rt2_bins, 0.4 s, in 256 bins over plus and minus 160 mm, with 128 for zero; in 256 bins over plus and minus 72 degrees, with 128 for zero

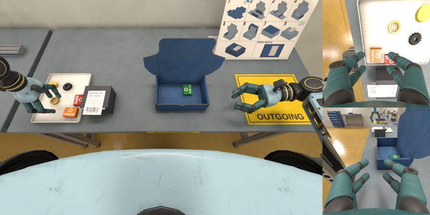R 357 -300 940, 0 94 -34, 100 0 0, 32, tips 19 -24 131, 19 24 131, -19 24 131, -19 -24 131. L 348 444 929, 0 -1 -100, 100 -3 0, 49, tips 18 33 131, 19 -33 131, -19 -33 131, -19 33 131. Base. Head 0 66. Camera 111 0 1418, 41 0 -91, 0 -100 0

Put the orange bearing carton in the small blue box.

0 128 128 128 128 128 128 184 128 128 128 128 128 128 128 128 128 128 128 128 128 129 127 128 127 127 141 128 128 128 128 128 128 128 128 128 128 128 128 128 128 128 128 128
